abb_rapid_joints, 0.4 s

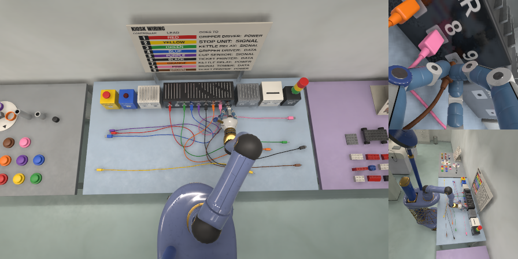R joints 29 60 6 118 -23 -63 57, 623 -152 55, 93 -3 -38, 15 -88 44, 3, tips 0 -12 144, 3 1 141, -10 9 145. Torso joints 590. Base. Camera 189 39 1264, 26 0 -97, -3 -100 0
MoveAbsJ [29.2,59.6,6.1,117.8,-22.7,-63.4,57.3], vmax, fine, tool0;
g_MoveTo 3.5;
Set_thumb [0.0,-11.9,144.2];
Set_index [3.5,0.9,140.7];
Set_middle [-9.9,9.4,145.1];
Set_torso [590.4];
Set_base [0.0,0.0,0.0];

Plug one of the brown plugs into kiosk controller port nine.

MoveAbsJ [28.9,59.8,6.3,116.7,-22.4,-62.5,57.4], vmax, fine, tool0;
g_MoveTo 0.0;
Set_thumb [0.0,3.2,136.1];
Set_index [-7.7,-4.6,132.5];
Set_middle [10.1,-5.5,130.5];
Set_base [-0.1,-0.1,0.0];
